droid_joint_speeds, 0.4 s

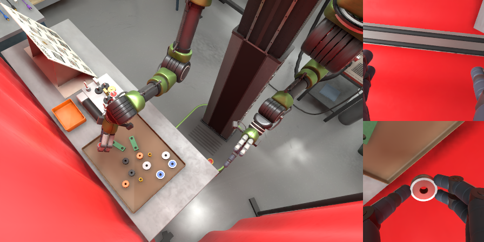R joints -9 15 101 -32 -107 -47, 638 -194 997, 60 4 -80, 46 80 39, 29, tips 0 -25 145, 12 22 147, -12 22 147. L joints -6 -55 140 -10 -31 13, 360 216 1071, 100 0 7, 7 0 -100, 126, tips 0 75 145, 12 -74 147, -12 -74 147. Torso joints 696. Base. Camera 694 193 1857, -36 -24 -90, -67 74 7

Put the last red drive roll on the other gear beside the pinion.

[0.45, -0.36, 0.43, 0.99, -0.08, 1.42, 0.88, 0.000, 0.000, 0.000, 0.000, 0.000, 0.000, 0.000, 0.000, 0.000, 0.00, 0.00, 0.00, 0.01, 0.00, -0.01, 0.00, 0.000, 0.000, 0.000, 0.000, 0.000, 0.000, 0.000, 0.000, 0.000, 0.000, 0.000, 0.000, 0.000]
